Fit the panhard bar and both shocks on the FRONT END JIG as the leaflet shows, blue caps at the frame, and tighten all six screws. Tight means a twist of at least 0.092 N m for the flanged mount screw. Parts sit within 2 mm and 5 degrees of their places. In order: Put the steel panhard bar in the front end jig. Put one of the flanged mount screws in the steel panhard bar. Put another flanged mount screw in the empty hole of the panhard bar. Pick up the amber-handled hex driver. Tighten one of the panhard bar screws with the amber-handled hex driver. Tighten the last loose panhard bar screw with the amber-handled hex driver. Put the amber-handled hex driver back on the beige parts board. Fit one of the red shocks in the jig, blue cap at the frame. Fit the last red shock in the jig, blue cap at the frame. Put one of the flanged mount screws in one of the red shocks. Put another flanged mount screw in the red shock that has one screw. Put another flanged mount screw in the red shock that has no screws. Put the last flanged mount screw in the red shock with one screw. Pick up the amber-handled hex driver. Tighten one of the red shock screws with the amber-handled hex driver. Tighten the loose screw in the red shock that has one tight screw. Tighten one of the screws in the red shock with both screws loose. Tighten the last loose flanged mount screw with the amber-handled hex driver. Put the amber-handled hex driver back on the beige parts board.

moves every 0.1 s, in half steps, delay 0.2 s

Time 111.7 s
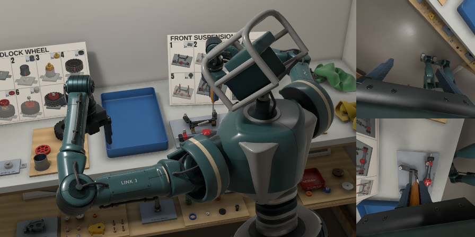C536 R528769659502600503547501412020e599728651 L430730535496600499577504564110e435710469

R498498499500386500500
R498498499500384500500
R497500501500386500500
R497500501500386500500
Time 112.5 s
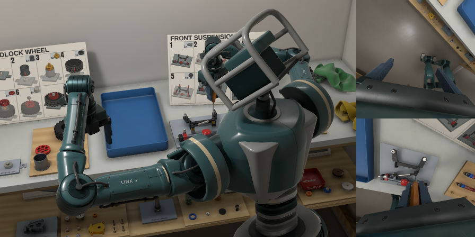C536 R525768661498600502579501561020e599726651 L430730535496600499577504564110e435709469

R500500500500476500500
hold
hold
hold
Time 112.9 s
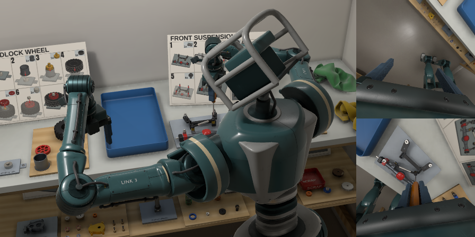C536 R524769660497600500540501592020e599726651 L430730535496600499577504564110e435709469

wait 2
R500506500
R500512500500508500500
R502510501500548500500
R502504501500590500500
R502502501500610500500
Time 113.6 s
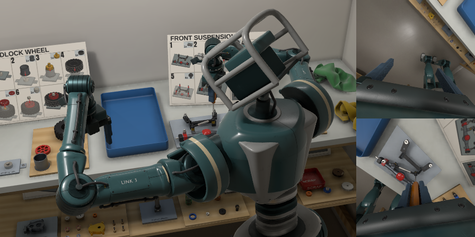C536 R524770660497600500542501591020e599727651 L430730535496600499577504564110e435709469

R501504503500614500500e497498501
R502504501500614500500
R502502501500614500500
R502502501500616500500
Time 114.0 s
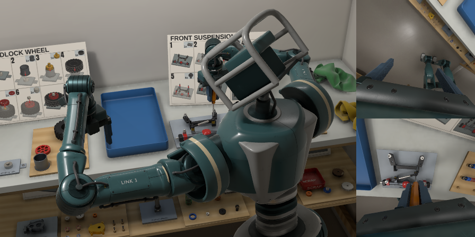C536 R526770661498600503593501537020e599727651 L430730534496600499577504564110e435709469

R502502501500616500500
R500502500500614500500
R500502500502612501500
R500502500502614501500
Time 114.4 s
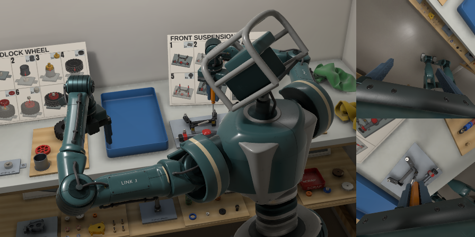C536 R528770660501600503588500453020e599728651 L430730534496600499577504564110e435710469

R500502500502614501500
R500502500502614501500e500498500
R498502499502614501500
R498502499502614501500
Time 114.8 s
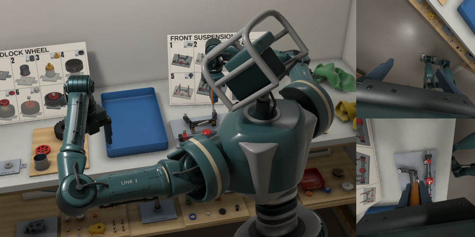C536 R528770658503600501522500402020e599729651 L430730534496600499577504564110e435710469

R498502499502614501500
R498502499502614501500
R499502502502614501500
R499502502500614500500
